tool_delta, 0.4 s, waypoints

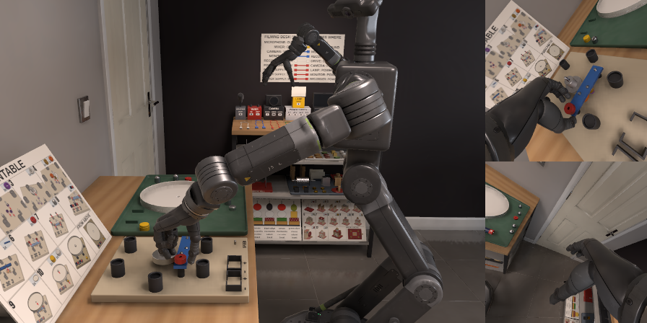R 150 170 1711, 0 100 0, -97 0 24, 96, tips 15 -12 123, 21 106 124, 4 106 125, -13 107 122, -28 104 102. L -132 450 806, 0 100 0, 88 0 -48, 40, tips 15 -19 124, 24 -74 125, 6 -74 126, -10 -41 66, -21 -39 59. Base. Camera 524, 0 28 96, 100 -1 0

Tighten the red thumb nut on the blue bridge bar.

R500500500 L498501500500500453500t500500500m500500500r500500500l500500499
